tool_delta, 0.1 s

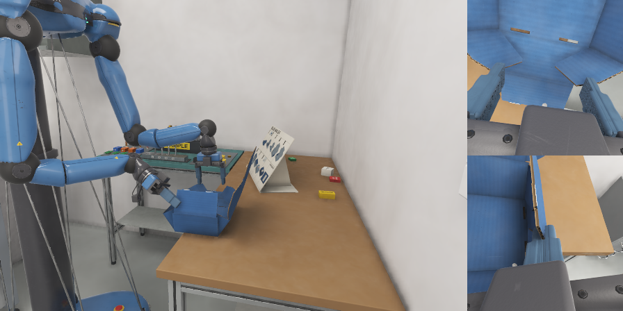R -180 400 879, 78 50 -38, -17 -42 -89, 2. L -81 406 1122, 9 100 -1, -98 9 19, 93. Base. Camera 507, 1 25 97, 100 -3 0

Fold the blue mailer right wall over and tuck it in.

R499499501501499500498 L501497507501501499501 B500500500
